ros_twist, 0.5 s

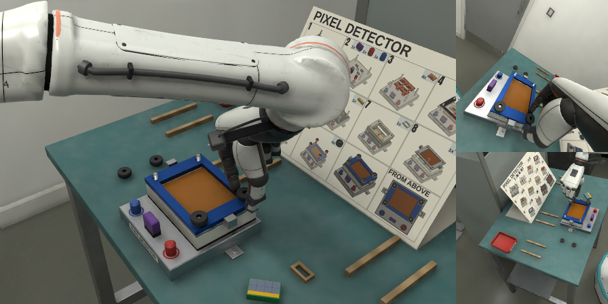R 540 -145 95, 1 -1 -100, 42 91 0, 22, tips 21 37 176, 22 97 178, 9 63 99, -14 59 89, -31 56 80. Base. Camera 68 -517 611, 61 52 -59, 64 -77 -2

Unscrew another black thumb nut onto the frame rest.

twist: {linear: {x: -0.007, y: 0.004, z: -0.003}, angular: {x: 0.03, y: 0.02, z: -1.18}}
gripper: {position: 0.022}
thumb: {thumb_x: 0.000, thumb_y: 0.000, thumb_z: 0.000}
index: {index_x: 0.000, index_y: 0.000, index_z: 0.000}
middle: {middle_x: 0.000, middle_y: -0.001, middle_z: 0.003}
ring: {ring_x: -0.001, ring_y: -0.002, ring_z: 0.002}
little: {little_x: 0.001, little_y: -0.001, little_z: 0.003}
cmd_vel: {linear: {x: 0.000, y: 0.000}, angular: {z: 0.000}}
